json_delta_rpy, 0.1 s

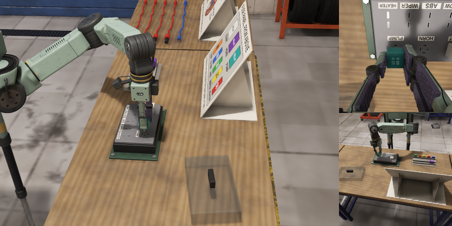R 691 -151 981, 0 0 -100, 11 99 0, 27. Base. Camera 771 -1219 1757, 0 82 -58, 100 -1 -2

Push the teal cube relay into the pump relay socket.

{"arm": {"position": {"x": -0.1, "y": -0.1, "z": -2.1}, "grip": 0.16}}
